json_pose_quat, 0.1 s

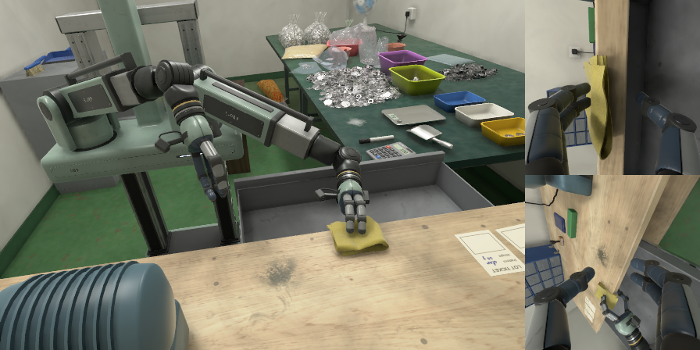R 499 243 1015, 62 25 -74, -69 -28 -67, 50, tips 0 -34 146, 12 33 147, -12 33 147. L 549 505 878, 95 -26 -17, -17 4 -99, 62, tips 0 41 146, 12 -38 146, -12 -38 147. Camera 1004 300 1369, -83 5 -55, 12 99 -9
{"right": {"position": [0.499, 0.243, 1.015], "rotation": [0.295, -0.773, 0.523, -0.202], "gripper": 0.050, "thumb": [0.000, -0.034, 0.146], "index": [0.012, 0.033, 0.147], "middle": [-0.012, 0.033, 0.147]}, "left": {"position": [0.549, 0.505, 0.878], "rotation": [0.390, -0.466, 0.606, -0.513], "gripper": 0.062, "thumb": [0.000, 0.041, 0.146], "index": [0.012, -0.038, 0.146], "middle": [-0.012, -0.038, 0.147]}}

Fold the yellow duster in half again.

{"left": {"position": [0.539, 0.496, 0.887], "gripper": 0.058, "thumb": [0.000, 0.038, 0.146], "index": [0.012, -0.037, 0.146], "middle": [-0.012, -0.037, 0.147]}}
